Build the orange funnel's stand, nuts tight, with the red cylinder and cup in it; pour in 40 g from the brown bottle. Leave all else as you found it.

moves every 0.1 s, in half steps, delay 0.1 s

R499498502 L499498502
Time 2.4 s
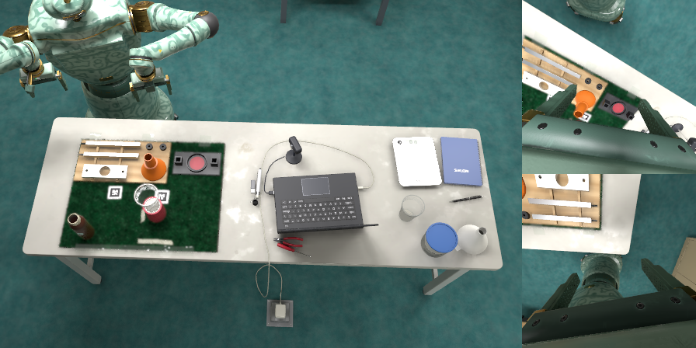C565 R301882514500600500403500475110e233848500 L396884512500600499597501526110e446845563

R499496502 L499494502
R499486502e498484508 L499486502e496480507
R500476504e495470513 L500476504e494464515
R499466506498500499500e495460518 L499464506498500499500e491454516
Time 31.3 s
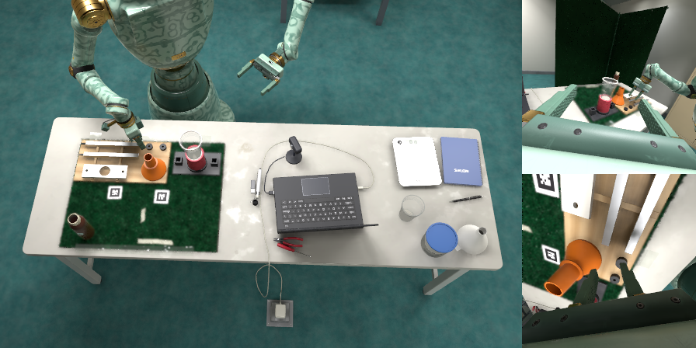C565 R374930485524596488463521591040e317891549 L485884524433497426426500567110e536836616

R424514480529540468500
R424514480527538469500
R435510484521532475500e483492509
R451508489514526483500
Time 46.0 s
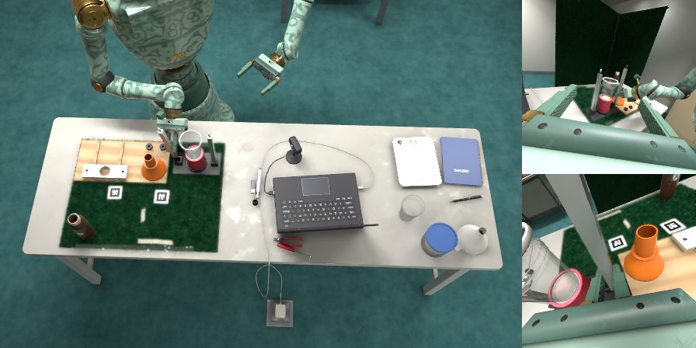C565 R411924473495552415400502507015e343895535 L485884524433497426426500567110e536835616

hold
R500500500500500500500
hold
hold
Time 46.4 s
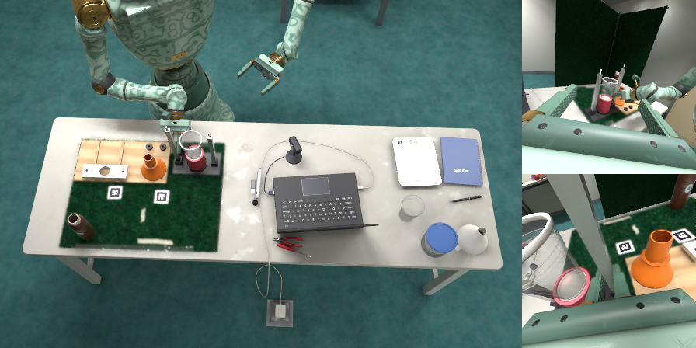C565 R413924472497550413400500504015e344895534 L485884524433497426426500567110e536835616

R501506498499498502500
R502512497498496503500
R501516498
R500520500
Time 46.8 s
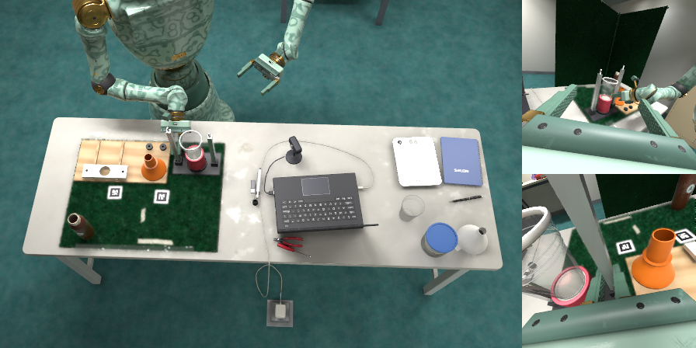C565 R413926472497549413400498502015e344894534 L485884524433497426426500567110e536835616

R499528502
R499530502e503498495
R502524501
R500514500
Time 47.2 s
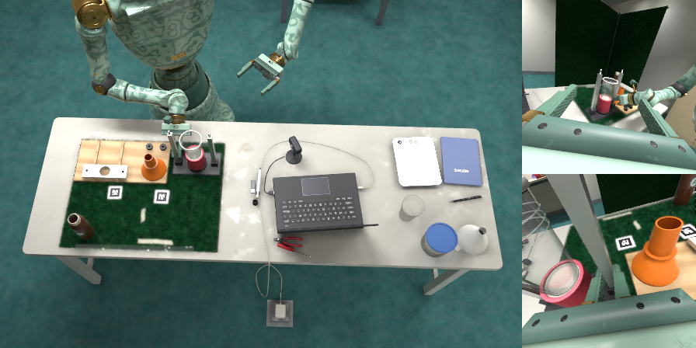C565 R413932472497549413400498502015e344894533 L485884524433497426426500567110e536835616

hold
hold
hold
R499504502502500501513
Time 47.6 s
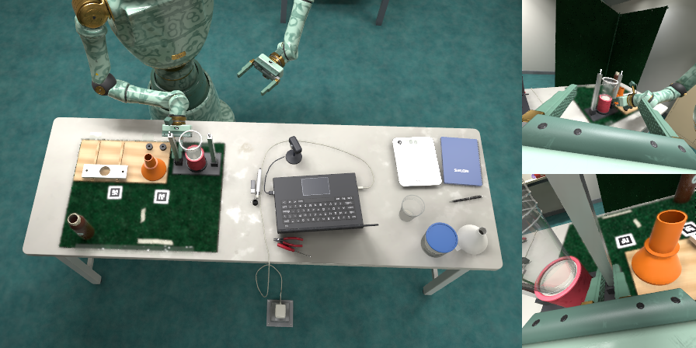C565 R413933472497549413400498502015e344894533 L485884524433497426426500567110e536835616

hold
hold
hold
R501494507
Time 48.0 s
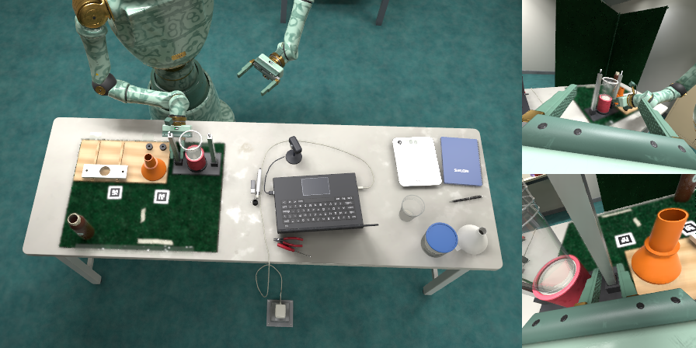C565 R413934472497549413400497502028e344894533 L485884524433497426426500567110e536835616

R501488519
R500480532
R501474544
R494474547503492499504
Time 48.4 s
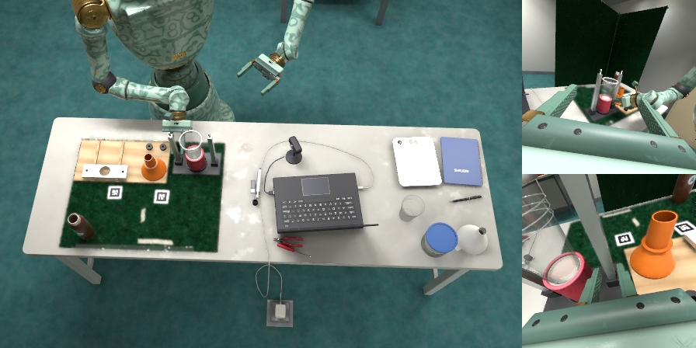C565 R413930479497550413400498502028e344895538 L485884524433497426426500567110e536835616

R483476546504474500500e435490493
R475482536506460501506e405472465
R467488525509450500500e391452446
R465494517512444502506e389432433
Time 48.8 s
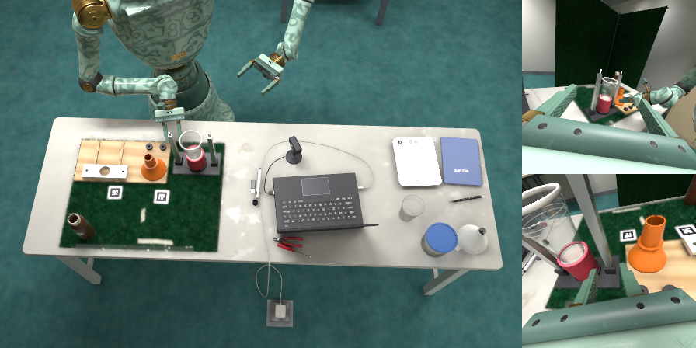C565 R408926487520554419403498475038e325890532 L485884524433497426426500567110e536836616

R464500514515444506500e399418427
R464502512516444509508e411406429
R461502508516446512500e423400436
R457504503516446516508e437398444
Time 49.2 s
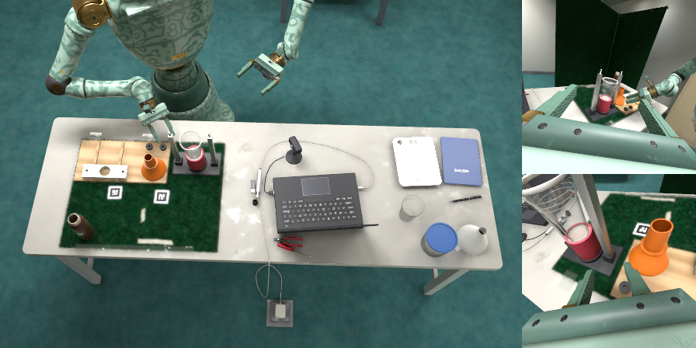C565 R400926489546566440422498438052e305871518 L485884524433497426426500567110e536835616

R451508498517446519500e450398451
R444510489516448520509e459402459
R436510483514450524500
R425510474513452526508
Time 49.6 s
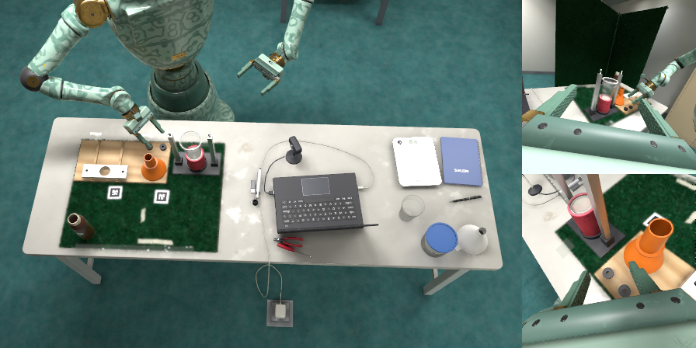C565 R389929488552578465448496415069e298855511 L485884524433497426426500567110e536836616

R413512463510454526500
R406512454508460523500
R405510449505468519500
R403508448503476515500
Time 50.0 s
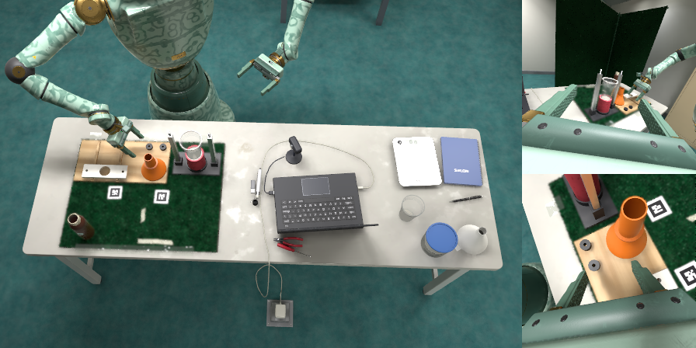C565 R368931480543590489481497402077e292836507 L485884524433497426426500567110e536836616

R404506451502482513500
R403506452501484510503
R403506452502488508500
R412506460503492506500
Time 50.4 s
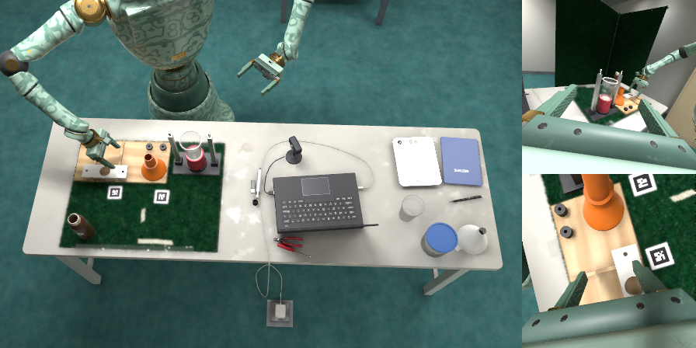C565 R346933469537593496493499400080e289832510 L485884524433497426426500567110e536836616

R433504469502494505500
R456502480501496503500
R482500492
hold
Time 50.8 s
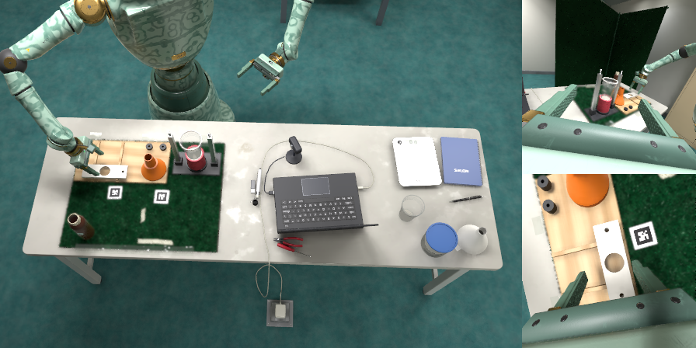C565 R336933465536593499496500400080e289832510 L485884524433497426426500567110e536836616

R500498500499500502500
hold
hold
R498512492500498500497
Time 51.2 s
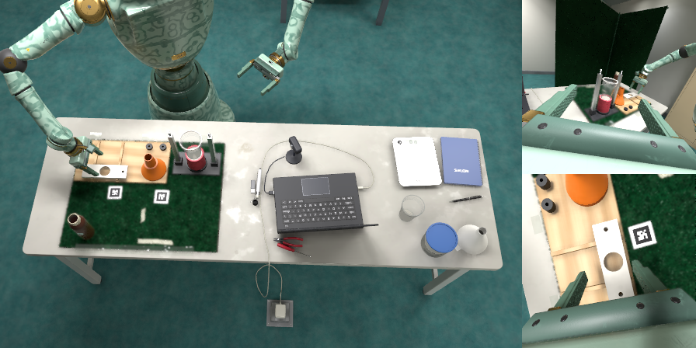C565 R336933465535594498496500400080e289832510 L485884524433497426426500567110e536836616

R499526486500498500490
R508542491
R516550495
R514542499
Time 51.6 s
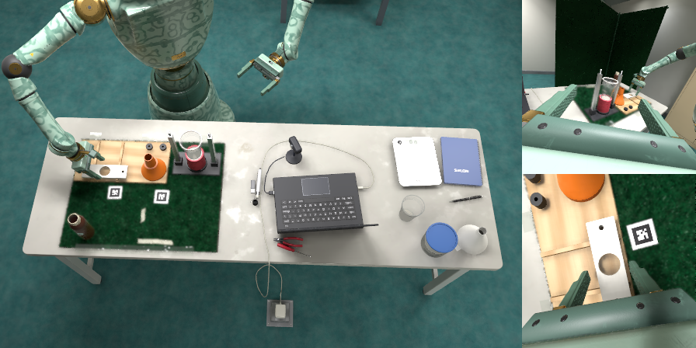C565 R338942463535594499497500400070e293838506 L485884524433497426426500567110e536836616

R509528500
R504514500
hold
hold
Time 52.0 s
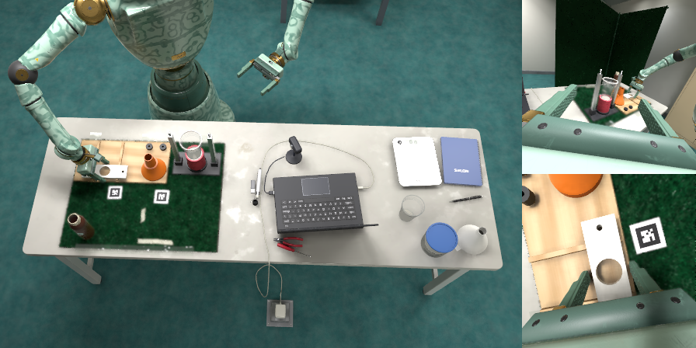C565 R339945463535594499497500400070e295840505 L485884524433497426426500567110e536836616

R499498502500500500460
R499498502500500500460
R499500502500500500460
R500500500500500500490e504494493
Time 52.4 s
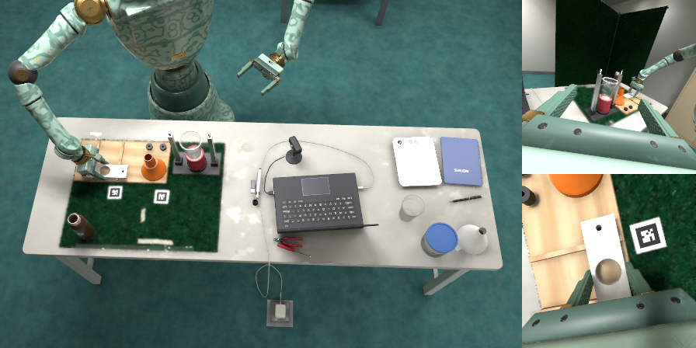C565 R339945463535594499497500400055e295840505 L485884524433497426426500567110e536836616

R500500500500500500490e504496493
R500500500500500500490
hold
hold
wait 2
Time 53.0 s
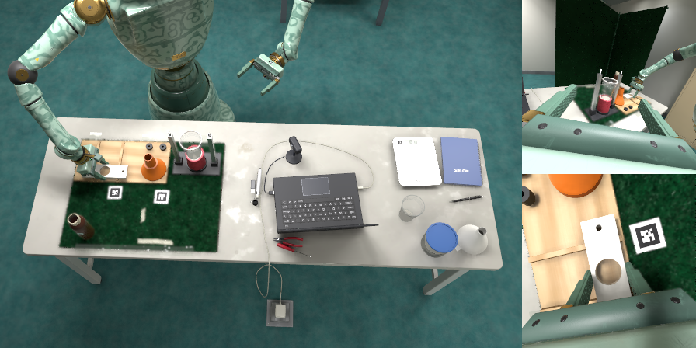C565 R339945463535594499497500400055e295840505 L485884524433497426426500567110e536836616

R500482500
R502462501
R517436503504498497500
R533416507506496494500
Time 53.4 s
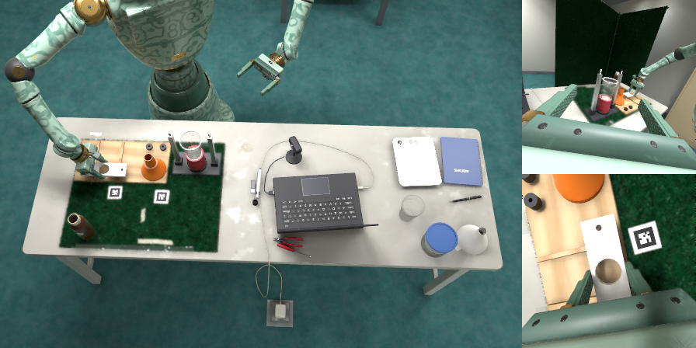C565 R340938463536593500497501400055e293835506 L485884524433497426426500567110e536836616

R547410510507494492500
R557412513508494491500
R565414516506496490500
R566416517504496489500
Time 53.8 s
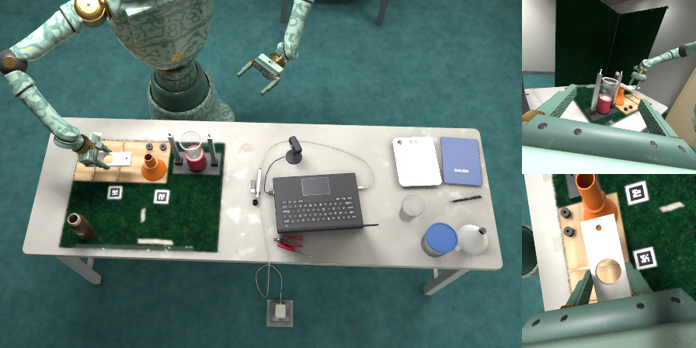C565 R352919465541591505501505400055e289830509 L485884524433497426426500567110e536836616

R568420518503494490500
R568422518502494492500
R573424518502496492500
R574428519501498494500
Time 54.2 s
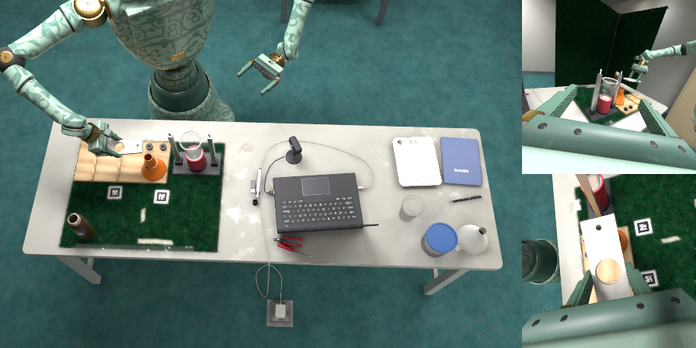C565 R367902469547588507504506400055e290827508 L485884524433497426426500567110e536836616

R576432520498498495500
R579436519e526492471
R582444516497498498500e535492462
R587450517
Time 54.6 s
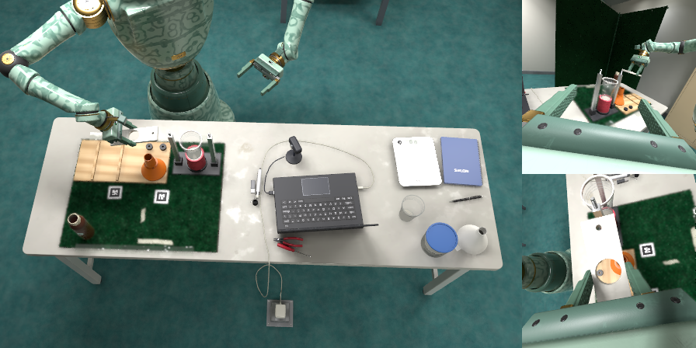C565 R385888472548587506505504400055e296826501 L485884524433497426426500567110e536835616

R590458516497502501500
R592466512496502503500
R595476507497504505500
R598486505498506508500
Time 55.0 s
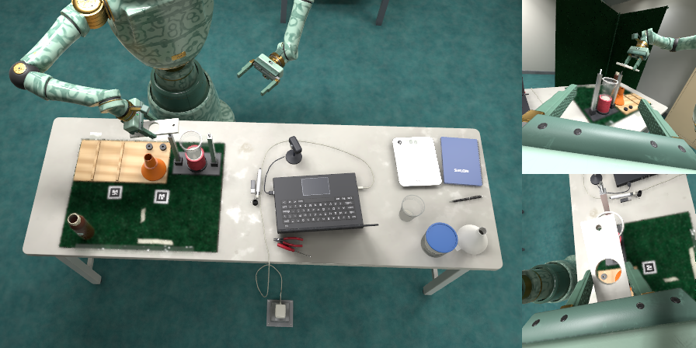C565 R406881474546589503503502400055e311826490 L485884524433497426426500567110e536836616

R598500502498508512500
R593510497498508512500
R576514495499506511500
R555514496500506509500
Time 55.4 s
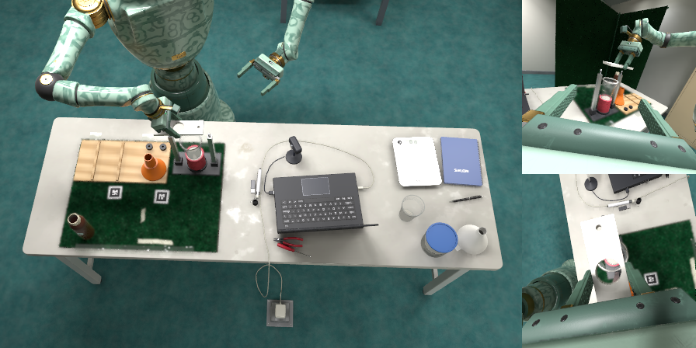C565 R426882473537593500498500400055e333825480 L485884524433497426426500567110e536836616

R528508500
R507502499
hold
hold
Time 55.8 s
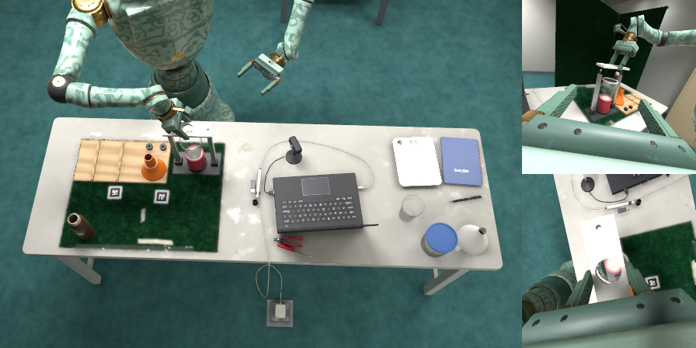C565 R430884473535593499496500400055e338826479 L485884524433497426426500567110e536836616

R499508497497500501500
R501516494
R500518496498500499500
R500516500e500502500
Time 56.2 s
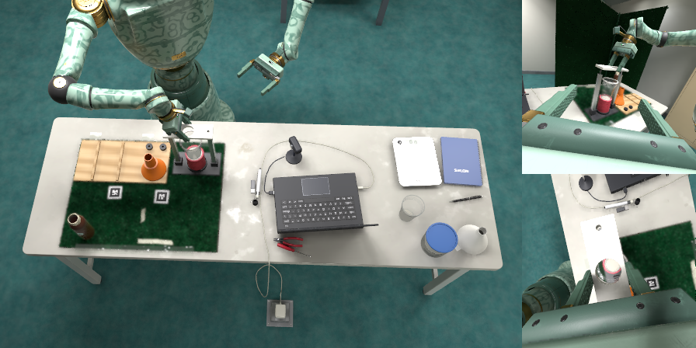C565 R430887472535594498496499400055e339827480 L485884524433497426426500567110e536836616

R499516502
R500516500
R500518500
R499518502
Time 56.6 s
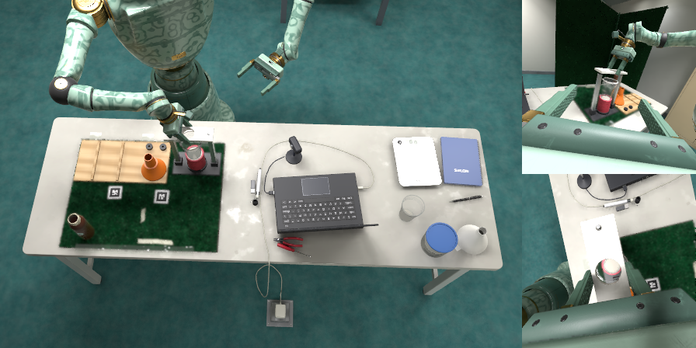C565 R430891472535593497496499400055e339828480 L485884524433497426426500567110e536836616

R499512502
hold
hold
hold
R500502500500500500519
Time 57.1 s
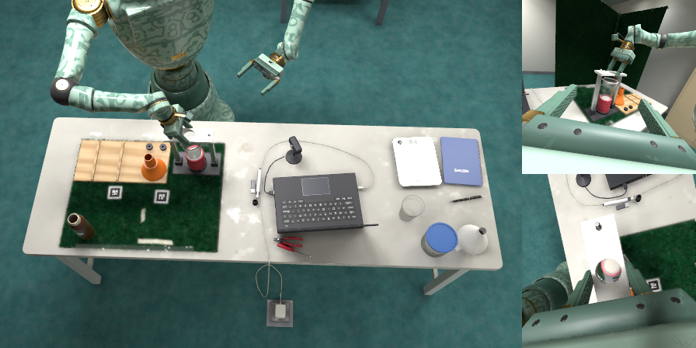C565 R430892472535593497496498400055e339829480 L485884524433497426426500567110e536836616

hold
hold
R499498502
R499484502
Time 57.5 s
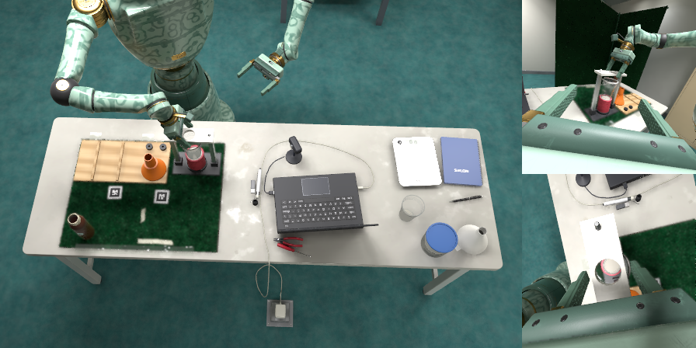C565 R430893472535594497496498400074e339829480 L485884524433497426426500567110e536836616

R500460500
R482446504500498500496
R452446512500494500500
R424460517500490500495
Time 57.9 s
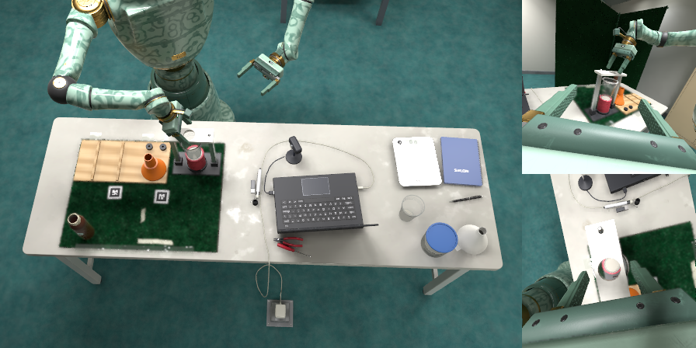C565 R427884473536593497497498400070e334824480 L485884524433497426426500567110e536836616

R406482521497486501500
R401508525497480505493
R403534526498474508500
R413556524497470510493
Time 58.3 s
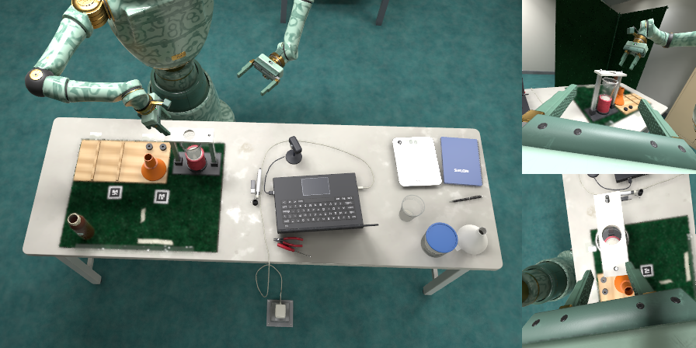C565 R407882477534594500510497401058e315824487 L485884524433497426426500567110e536836616

R425574522496468511500
R440584521495468513495
R449592522496468516500
R458596522495468518500
